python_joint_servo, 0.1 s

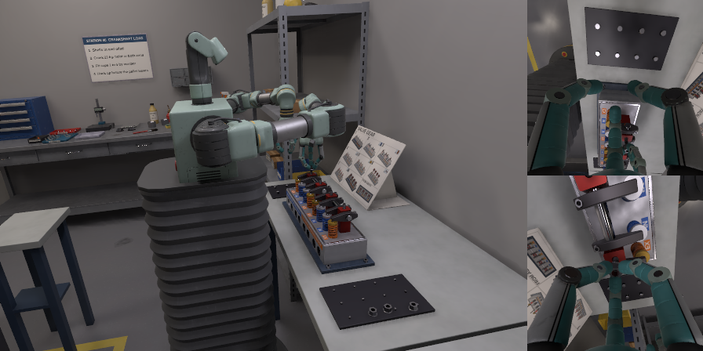R joints 92 -12 -90 78 -123 110 100, 426 172 198, 0 0 -100, -71 71 0, 11, tips 0 -13 146, 12 7 146, -12 8 146. L joints 91 72 -82 124 -126 120 47, 377 359 222, 0 0 -100, 82 57 0, 38, tips 0 27 147, 24 -14 147, -23 -13 147. Torso joints 452. Base. Camera 34 -1056 625, 15 93 -34, 98 -18 -6
right.servo_j([1.614, -0.215, -1.562, 1.355, -2.152, 1.916, 1.739])
right.gripper.move(0.011)
right.move_thumb(0.000, -0.013, 0.146)
right.move_index(0.012, 0.007, 0.146)
right.move_middle(-0.012, 0.008, 0.146)
left.servo_j([1.588, 1.260, -1.434, 2.169, -2.195, 2.090, 0.812])
left.gripper.move(0.038)
left.move_thumb(0.000, 0.027, 0.147)
left.move_index(0.024, -0.014, 0.147)
left.move_middle(-0.023, -0.013, 0.147)
torso.move(0.452)
base.move(0.000, 0.000, 0.000)

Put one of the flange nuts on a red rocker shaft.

right.servo_j([1.610, -0.210, -1.564, 1.362, -2.154, 1.914, 1.743])
right.gripper.move(0.000)
right.move_thumb(0.000, 0.002, 0.139)
right.move_index(-0.007, -0.004, 0.134)
right.move_middle(0.007, -0.004, 0.133)
left.move_middle(-0.023, -0.013, 0.146)
